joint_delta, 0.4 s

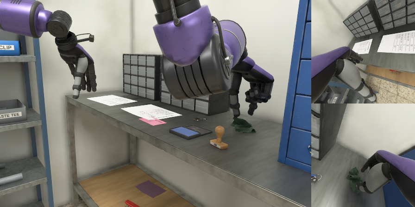R joints 9 20 16 92 -9 -79 43, 676 -772 961, -2 0 -100, 52 -86 -1, 33, tips 26 41 218, 31 123 220, 7 76 130, -17 70 116, -38 68 105. L joints 62 13 -92 88 25 -75 85, 764 -25 1008, 0 0 -100, -100 0 0, 168, tips 26 19 216, 37 -182 218, 7 -183 219, -22 -184 213, -49 -181 180. Torso joints 794. Camera -349 -502 1207, 97 11 -22, 11 -99 1

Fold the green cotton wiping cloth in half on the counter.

R474526499499584560418499t500500500i499500500m499500500r500500501l501500500
